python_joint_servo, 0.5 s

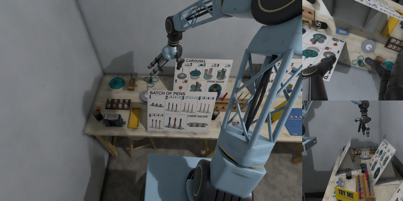R joints 14 29 34 101 -20 54 -79, 706 139 310, 3 1 -100, -30 95 0, 86, tips 0 -62 176, 30 125 157, 0 47 178, -30 125 157. Torso joints 555. Camera 13 209 897, 59 4 -81, 7 -100 0
arm.servo_j([0.239, 0.513, 0.598, 1.760, -0.353, 0.942, -1.374])
arm.gripper.move(0.086)
arm.move_thumb(0.000, -0.062, 0.176)
arm.move_index(0.030, 0.125, 0.157)
arm.move_middle(0.000, 0.047, 0.178)
arm.move_ring(-0.030, 0.125, 0.157)
torso.move(0.555)

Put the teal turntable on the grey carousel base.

arm.servo_j([0.050, 0.660, 0.604, 1.599, -0.437, 0.951, -1.356])
arm.gripper.move(0.056)
arm.move_thumb(0.000, -0.044, 0.176)
arm.move_middle(0.000, 0.033, 0.178)
